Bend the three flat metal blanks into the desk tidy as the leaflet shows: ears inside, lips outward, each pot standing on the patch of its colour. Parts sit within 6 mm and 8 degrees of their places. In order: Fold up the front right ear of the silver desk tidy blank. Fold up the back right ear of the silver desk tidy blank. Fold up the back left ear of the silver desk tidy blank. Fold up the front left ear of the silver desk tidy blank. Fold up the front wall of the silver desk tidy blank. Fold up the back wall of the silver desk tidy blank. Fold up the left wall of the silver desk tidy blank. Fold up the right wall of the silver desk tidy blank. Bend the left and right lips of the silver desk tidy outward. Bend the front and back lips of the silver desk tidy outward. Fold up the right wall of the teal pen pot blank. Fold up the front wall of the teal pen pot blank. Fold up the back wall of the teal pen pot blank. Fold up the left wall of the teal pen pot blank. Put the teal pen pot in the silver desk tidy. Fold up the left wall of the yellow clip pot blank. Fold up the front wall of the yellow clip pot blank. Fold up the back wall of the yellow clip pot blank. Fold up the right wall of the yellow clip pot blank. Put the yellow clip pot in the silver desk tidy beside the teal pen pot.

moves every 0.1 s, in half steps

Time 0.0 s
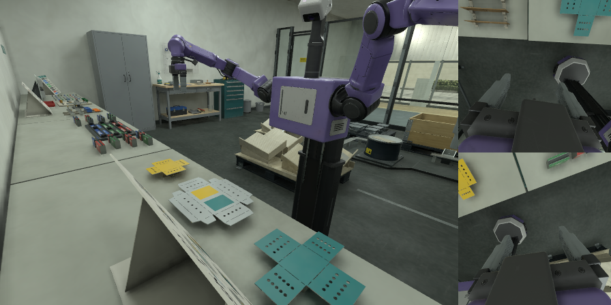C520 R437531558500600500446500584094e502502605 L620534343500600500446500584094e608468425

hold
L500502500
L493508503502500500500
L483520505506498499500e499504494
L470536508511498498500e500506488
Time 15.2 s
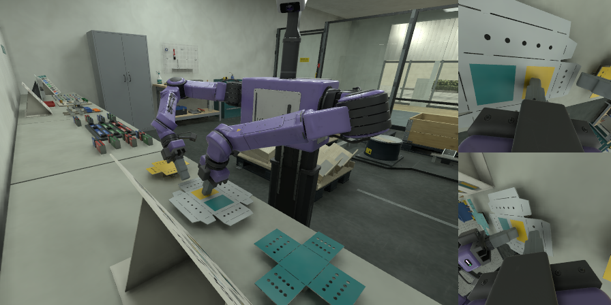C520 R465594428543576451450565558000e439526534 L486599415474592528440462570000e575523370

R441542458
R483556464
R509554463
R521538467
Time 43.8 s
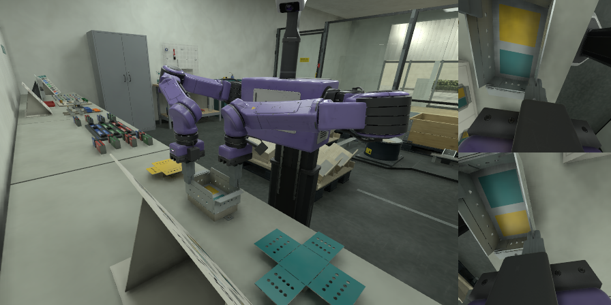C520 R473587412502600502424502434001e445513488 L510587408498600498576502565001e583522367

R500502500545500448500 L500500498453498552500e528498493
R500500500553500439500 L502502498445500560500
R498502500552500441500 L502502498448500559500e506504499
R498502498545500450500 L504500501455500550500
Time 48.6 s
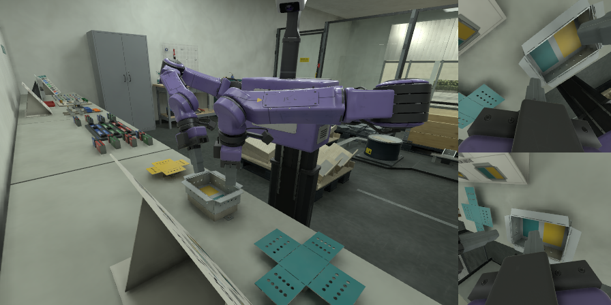C520 R483577409526589462426543552000e442506506 L506577392498598518506482598000e590516367

R502500500
hold
L500500500500500500500
B500500501
B502500508
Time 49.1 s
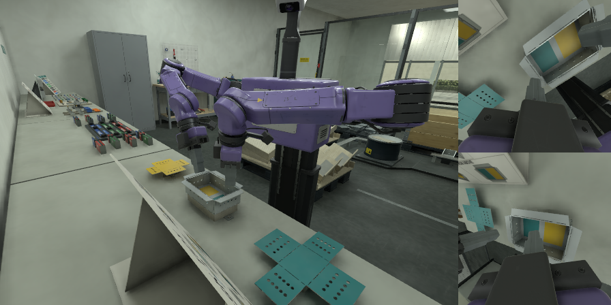C520 R483577409526589462427544552000e442506506 L506577391498598519506482598000e590516367

B505500523
B510500541
R503502495 L503502495 B513501557
B516501568
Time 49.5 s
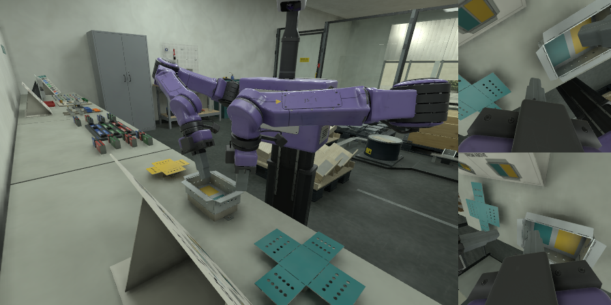C520 R488577399529589464422544545000e439506492 L513577384497598518497482598000e599516367

B517501575
B518501577
B518501577
B517501571
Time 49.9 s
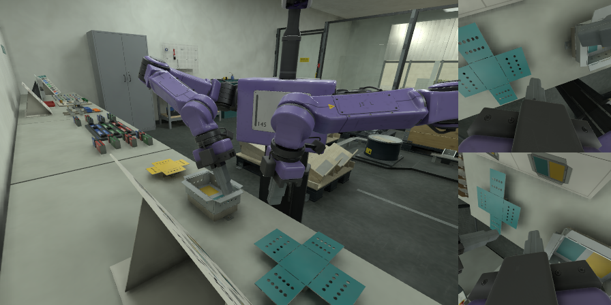C520 R507577377536589472414544526000e438506460 L535577368492598517475482595000e620516370

B514501561
B511501547
B507500529
R497498504 L497498504
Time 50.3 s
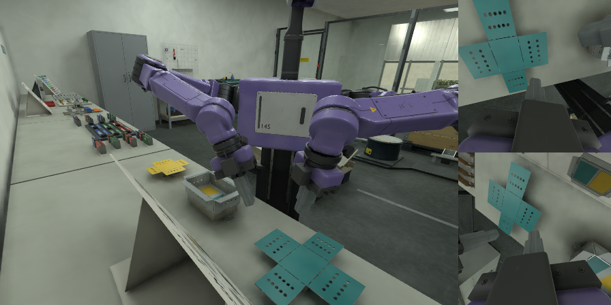C520 R519577367539589477411543516000e440506439 L548577361490598516464481591000e633516375

R495498503
L495500503
L498500502
hold
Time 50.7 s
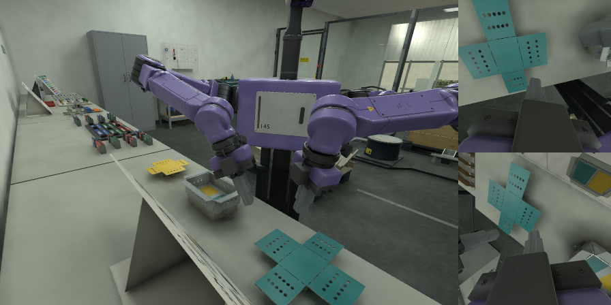C520 R518577368539589476412544516000e440506439 L547577362491598516464482591000e633516375

hold
hold
hold
R511518506502522492500 L502516482502488500500
